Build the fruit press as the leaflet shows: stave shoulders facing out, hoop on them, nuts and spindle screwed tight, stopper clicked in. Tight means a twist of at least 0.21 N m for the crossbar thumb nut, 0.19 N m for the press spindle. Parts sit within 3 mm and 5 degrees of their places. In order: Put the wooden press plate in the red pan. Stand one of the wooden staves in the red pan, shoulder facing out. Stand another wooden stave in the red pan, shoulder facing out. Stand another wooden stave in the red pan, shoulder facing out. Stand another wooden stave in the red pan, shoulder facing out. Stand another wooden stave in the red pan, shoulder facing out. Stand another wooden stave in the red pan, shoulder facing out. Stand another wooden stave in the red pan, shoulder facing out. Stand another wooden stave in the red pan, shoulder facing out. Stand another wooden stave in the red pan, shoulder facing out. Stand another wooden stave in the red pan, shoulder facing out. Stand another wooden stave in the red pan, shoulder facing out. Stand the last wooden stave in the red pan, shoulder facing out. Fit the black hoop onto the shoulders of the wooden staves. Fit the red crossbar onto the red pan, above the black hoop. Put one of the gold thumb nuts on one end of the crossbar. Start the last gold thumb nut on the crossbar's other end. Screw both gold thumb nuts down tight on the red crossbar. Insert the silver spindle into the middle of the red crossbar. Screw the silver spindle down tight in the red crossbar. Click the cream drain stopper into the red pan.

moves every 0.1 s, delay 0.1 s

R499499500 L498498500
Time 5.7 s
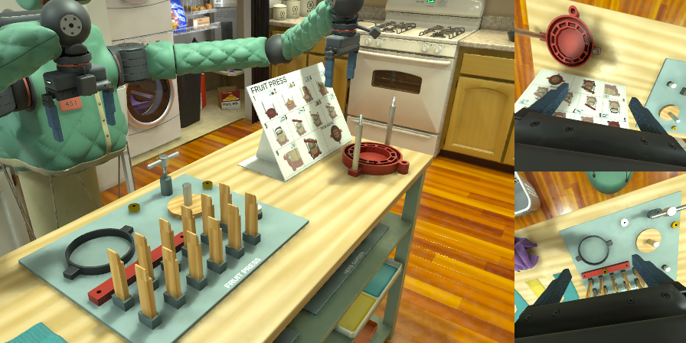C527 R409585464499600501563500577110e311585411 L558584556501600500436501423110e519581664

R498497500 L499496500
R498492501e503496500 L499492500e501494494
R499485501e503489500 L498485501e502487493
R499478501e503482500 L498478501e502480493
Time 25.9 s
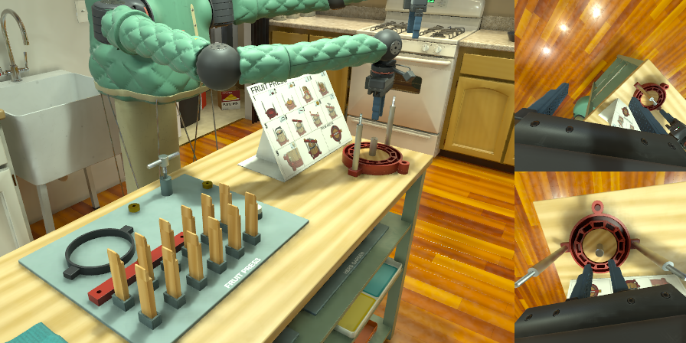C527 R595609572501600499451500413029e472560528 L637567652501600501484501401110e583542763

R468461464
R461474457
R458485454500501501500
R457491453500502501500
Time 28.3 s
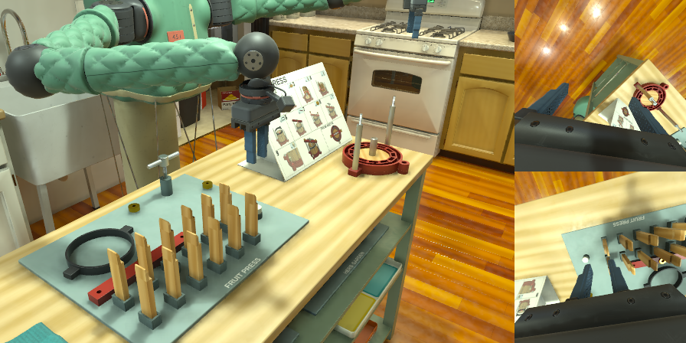C527 R500605461501600500442500419029e374561491 L637567652501600501484501401110e583542763

R497548499
R499536501
R499520501
R499507501
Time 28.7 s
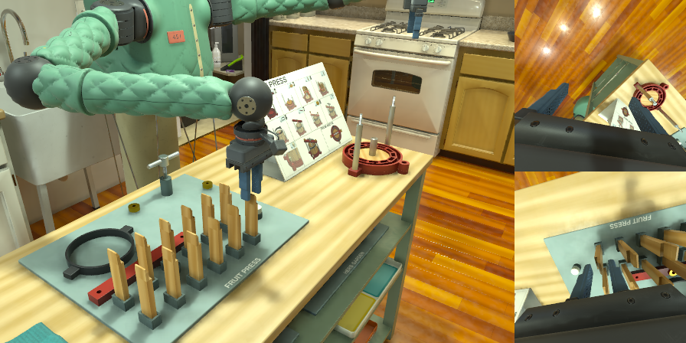C527 R499623459501600500442500419029e373567491 L637568652501600501484501401110e583542763

hold
hold
hold
hold
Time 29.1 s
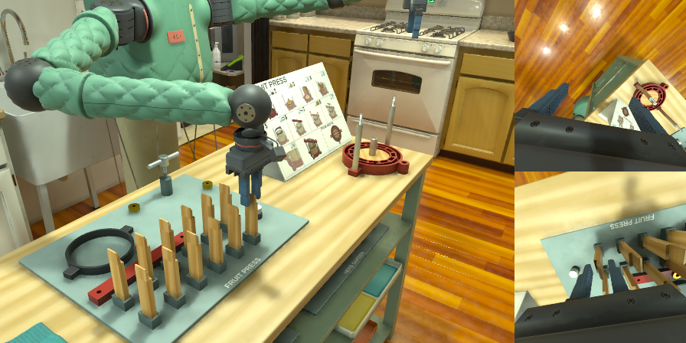C527 R499624460501600499442500419029e373567491 L637567652501600501484501401110e583542763

hold
R500499501
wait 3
R499498500500501500471
hold
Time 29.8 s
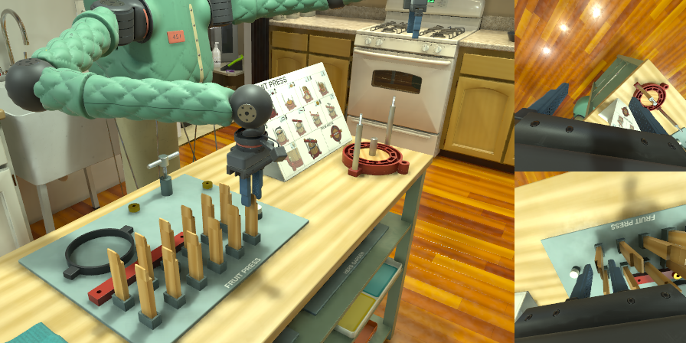C527 R499625460501600499442500419029e374567491 L637567652501600501484501401110e583542763

R499499501500500500500
R499499501
hold
hold
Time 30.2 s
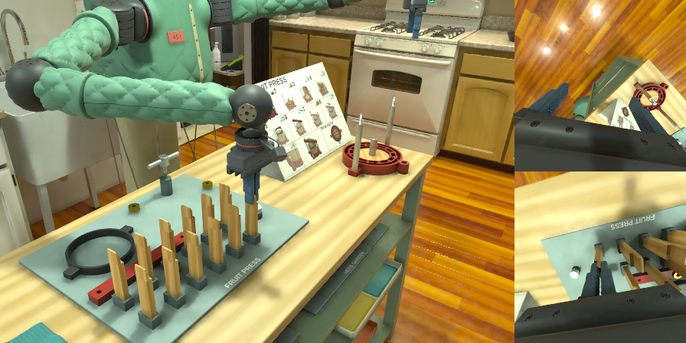C527 R499625460501600499441500419005e374567491 L637567652501600501484501401110e583542763

R499492501
R499480501
R499463501
R500448501
R505441507
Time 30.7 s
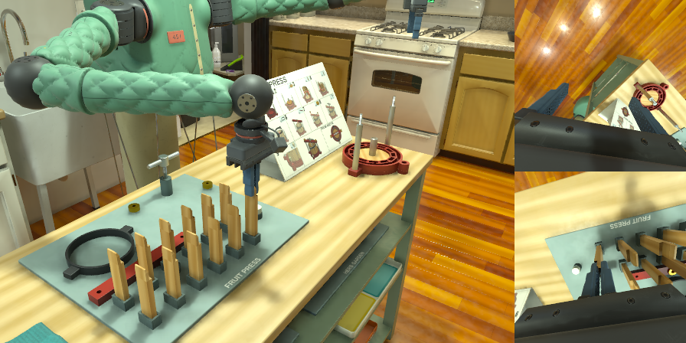C527 R499614460501600499441500419005e374563491 L637567652501600501484501401110e583542763

R515444519
R525452530
R533462540500501500500e538488500
R537473544e542491501
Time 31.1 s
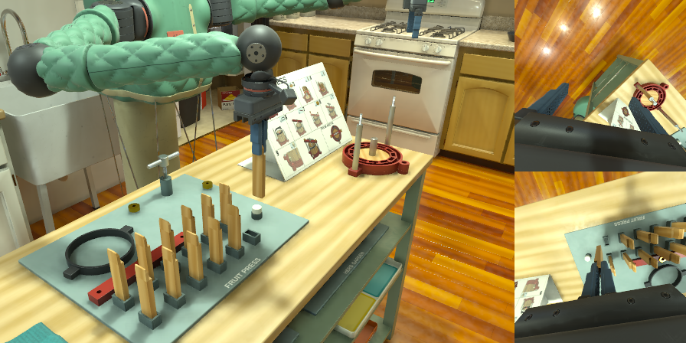C527 R506593468501600499441500419005e382556491 L637567652501600501484501401110e583542763

R540478548e548491502
R539484547
R540484549500501500500
R540486549
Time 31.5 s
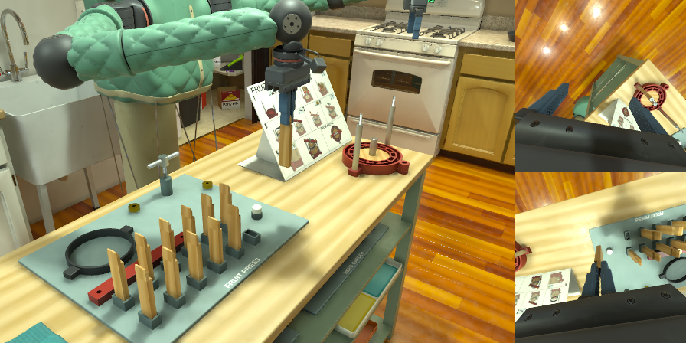C527 R523585488501600499440500420005e398553492 L637568652501600501484501401110e583542763

R540486549
R540485548
R540486549500501500500
R540487548
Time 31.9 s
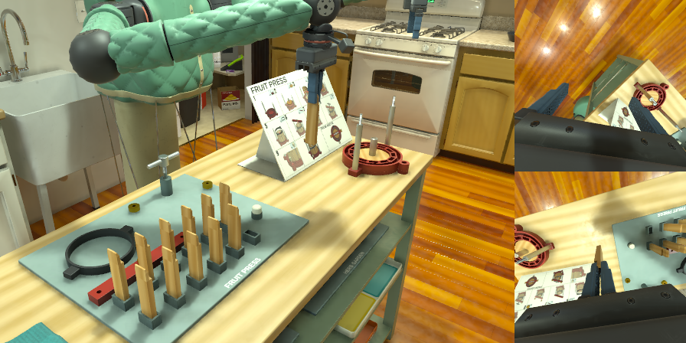C527 R541580508501600499440499420005e418550496 L637568652501600501484501401110e583542763

R540486547
R540485548501501499500e554492521
R539486548e551477523
R539487547e549475525
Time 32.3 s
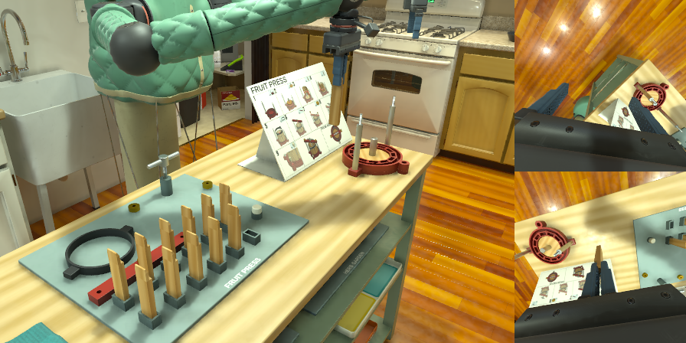C527 R558575529500600500438500421005e436545504 L637568652501600501484501401110e583542763

R540485548
R540485549500501499500
R540486548
R540487547
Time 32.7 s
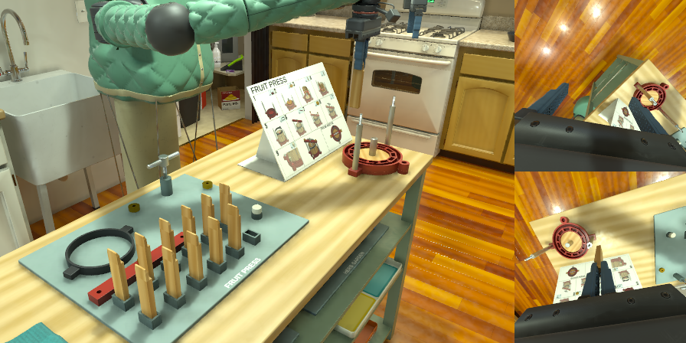C527 R575569549501600499438500422005e455538515 L637568652501600501484501401110e583542763

R541488547
R541490548500501499500
R541493550
R537505546
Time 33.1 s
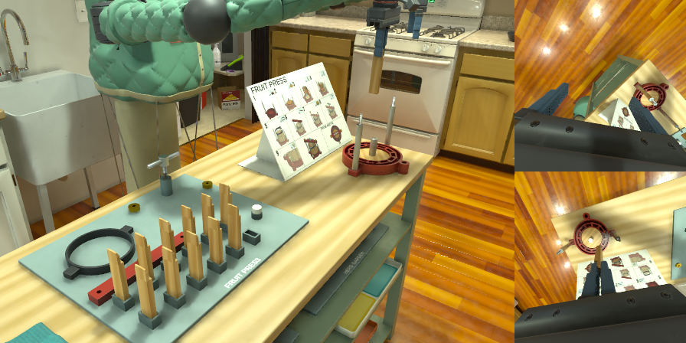C527 R593566569501600500437500422005e474534531 L637568652501600501484501401110e583542763

R535520543
R525537530500501500500
R511552514
R501561501
